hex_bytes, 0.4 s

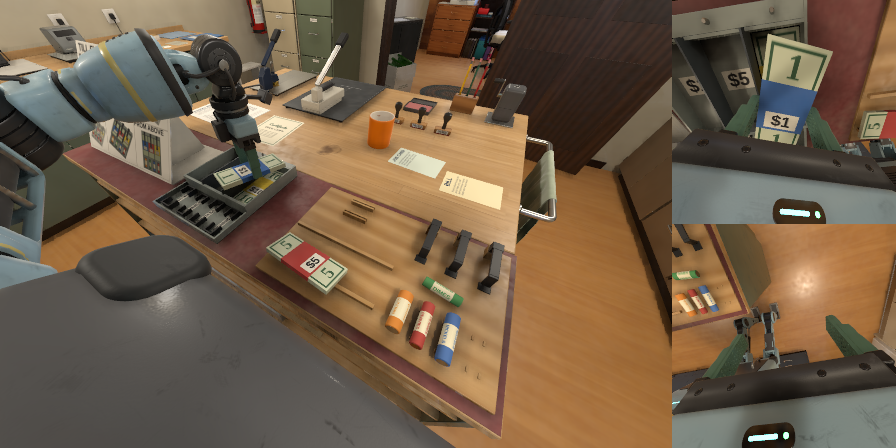R 349 144 -60, 0 100 0, 85 0 -52, 110. L -207 315 463, 1 100 -6, 62 -5 -78, 65. Base. Head 32 49. Camera 401, 0 75 66, 100 0 0

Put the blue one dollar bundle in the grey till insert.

8008008008008008000007655BE7CC86A85550C964800800800800800
